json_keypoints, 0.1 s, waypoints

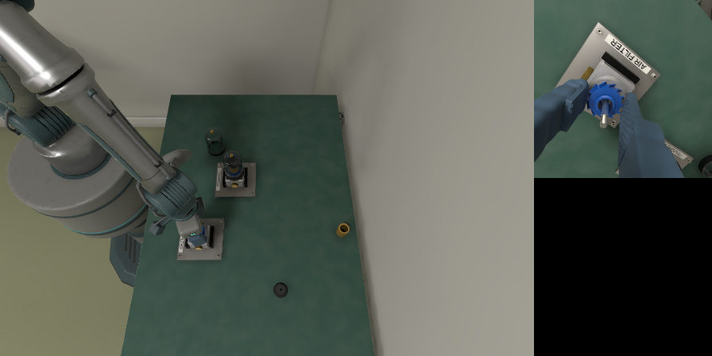R 327 -245 930, -2 9 -100, -22 97 9, 39. Base. Camera 474 -535 1695, 8 46 -89, 99 -15 0
{"arm": {"points": [329.9, -255.5, 1049.0, 333.5, -273.4, 926.8, 320.6, -216.2, 932.2]}, "base": [0.0, 0.0, 0.000]}

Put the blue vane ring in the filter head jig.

{"arm": {"points": [330.0, -255.7, 1046.0, 333.2, -271.9, 924.1, 321.2, -219.2, 928.9]}, "base": [0.5, 0.2, 0.000]}
